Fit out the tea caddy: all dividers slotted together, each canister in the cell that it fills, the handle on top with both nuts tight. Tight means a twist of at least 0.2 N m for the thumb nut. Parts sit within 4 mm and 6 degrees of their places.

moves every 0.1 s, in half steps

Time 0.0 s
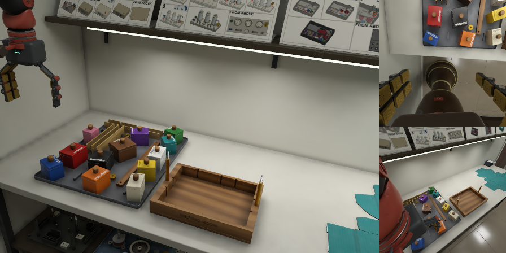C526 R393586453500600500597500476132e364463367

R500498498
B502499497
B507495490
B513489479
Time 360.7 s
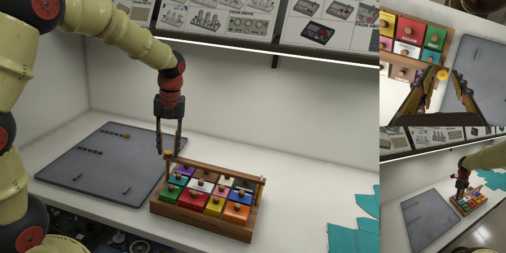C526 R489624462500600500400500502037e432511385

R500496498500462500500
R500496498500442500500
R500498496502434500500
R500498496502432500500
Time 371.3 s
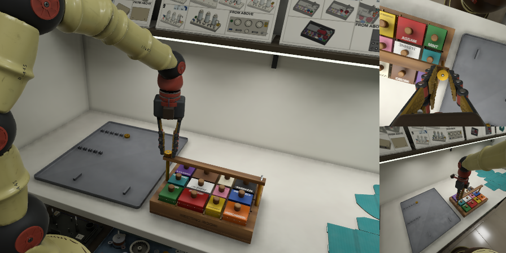C526 R489624462501600501400501503024e432510385

hold
hold
hold
hold
hold
R500496496
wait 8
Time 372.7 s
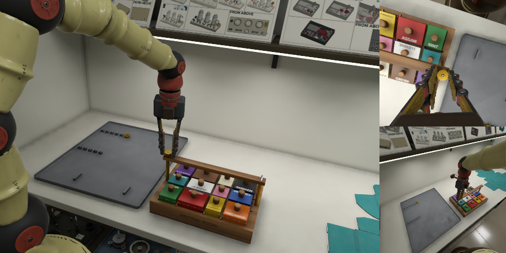C526 R489624462501600501400501503023e432510385

hold
hold
R500496496500500500515
R500496496500500500514
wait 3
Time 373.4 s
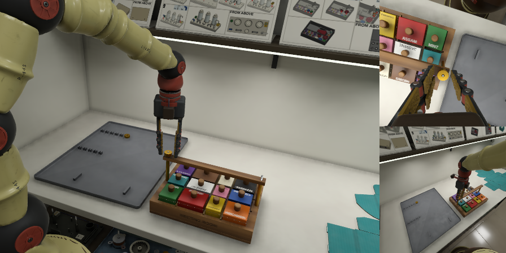C526 R490624462501600501400501503039e432510385

hold
hold
hold
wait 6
R500498498500486500500
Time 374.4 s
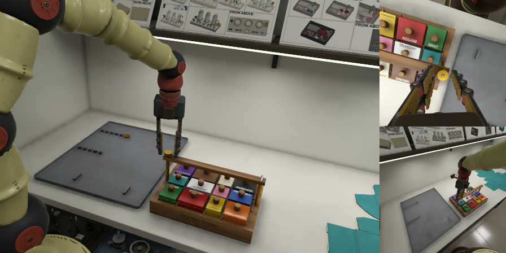C526 R490624462501600501400501503037e432510385

R498498498500462500500
R498498498500442500500
R498496498500434500500
R500496496500432500500
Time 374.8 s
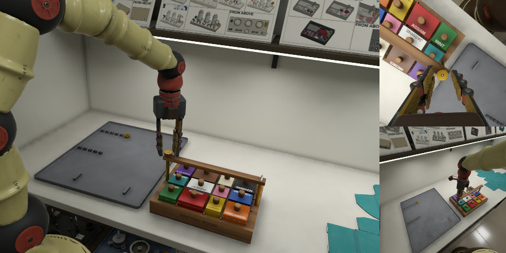C526 R489624462500600500407501464037e432511385

R500496496500432500500
R500498496502434500500
R500498498502434500500
R500496498500434500500
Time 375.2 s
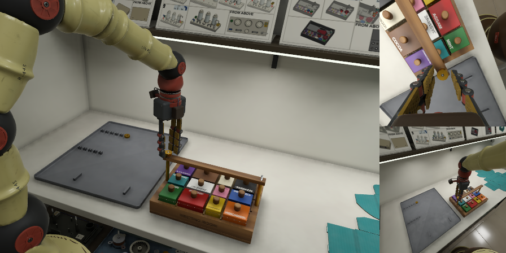C526 R489624462500600501433501426037e432510385

R500496498500432498500
R500496496500434498500
R500498496500434500500
R500496496500434500500
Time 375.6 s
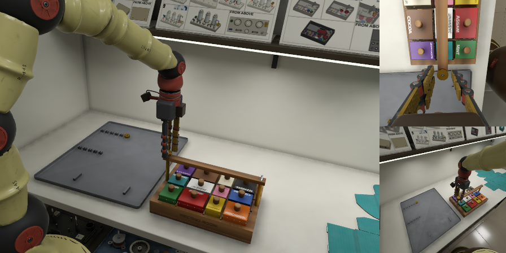C526 R489624462500600501473501404037e432510385

R500498496500432500500
R500496496500434500500
R500498496500434500500
R500496498500434500500
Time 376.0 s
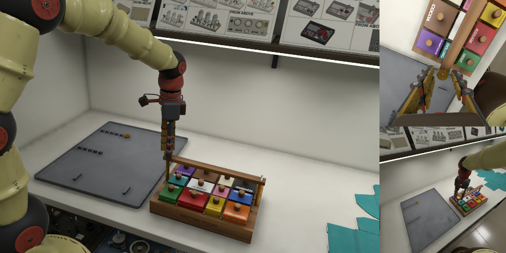C526 R490624462500600501519501402037e433511385

R500498498500432498500
R500496498500432498500
R498496496500434500500
R498496496500434500500
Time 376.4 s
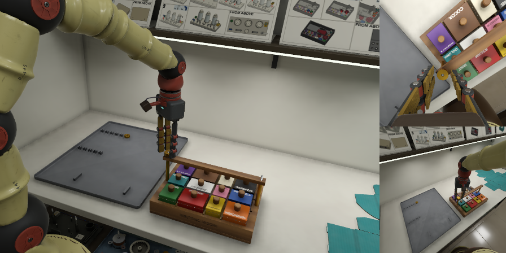C526 R489624462500600501561501421037e433511385

R500498496500434500500
R500498498500434500500
R500496498500434500500
R500496498500434500500
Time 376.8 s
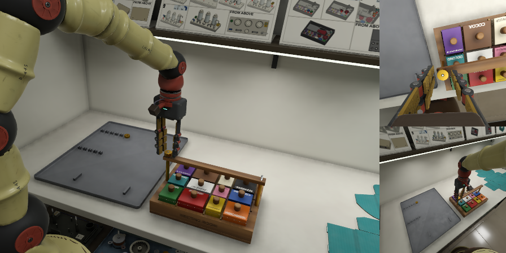C526 R490624462499600500590501457037e433511385

R500496496500432498500
R498498496500432498500
R498498498500448500500
R500498498500472500500
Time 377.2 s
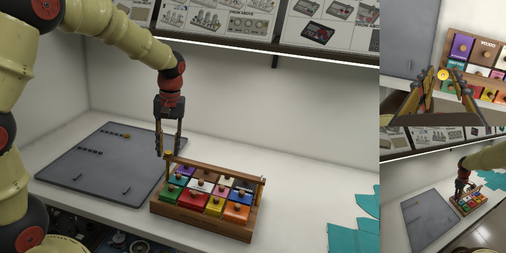C526 R489624462500600500600500496037e433511385

hold
hold
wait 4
R500496498500500500462
hold
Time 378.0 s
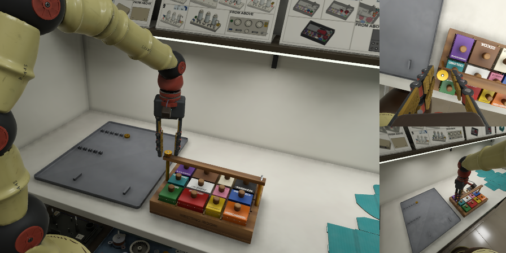C526 R490624462500600500600500497037e433511385

hold
hold
hold
hold
hold
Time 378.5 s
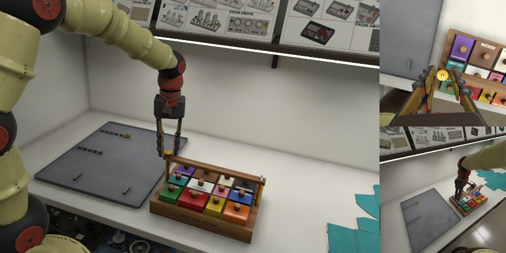C526 R490624462500600500600500497028e433511385

hold
hold
hold
hold
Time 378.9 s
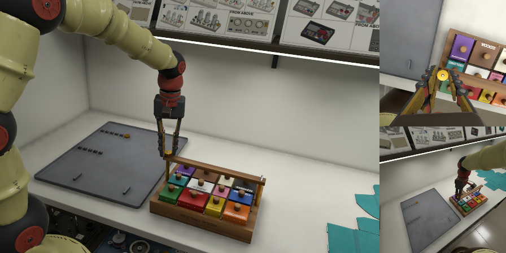C526 R490624462500600500600500497023e433511385

hold
hold
hold
hold
hold
hold
hold
hold
R498496496
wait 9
R500496496502508500500
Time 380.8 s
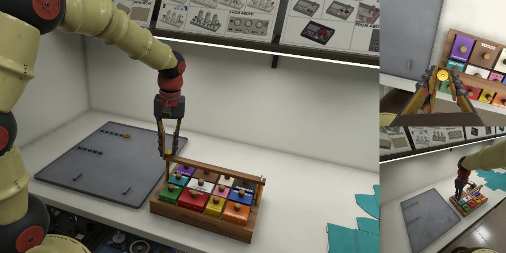C526 R490624462500600500600500497023e432511385

R500496496502520500500
R500496498500530500500
R500496498500534502500
R500496498500534502500
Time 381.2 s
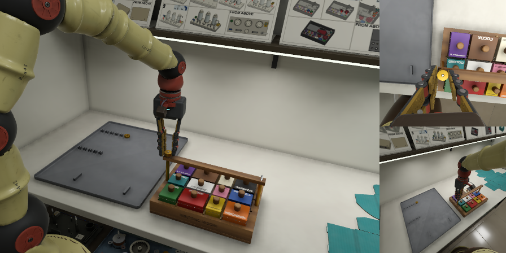C526 R490624462500600501597501477023e433511385

R500496496500534500500
R500498496500532500500
R500498496500532500500
R500498496500534500500
